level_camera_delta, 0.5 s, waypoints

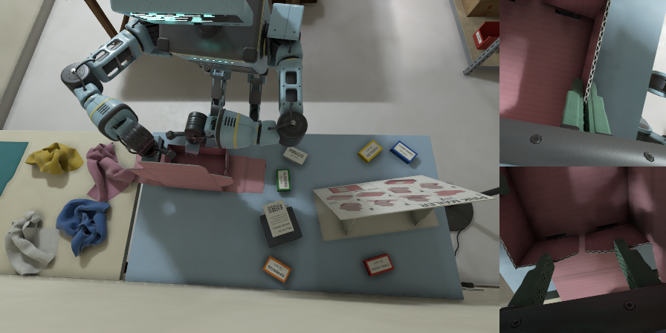R -386 898 347, -1 100 0, -8 0 -100, 70. L -289 935 416, -34 94 2, 9 1 100, 2. Base. Camera 980, -6 94 34, 100 6 0

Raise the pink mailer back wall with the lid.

R500514499501500500501 L516468497500497497527 B500500500
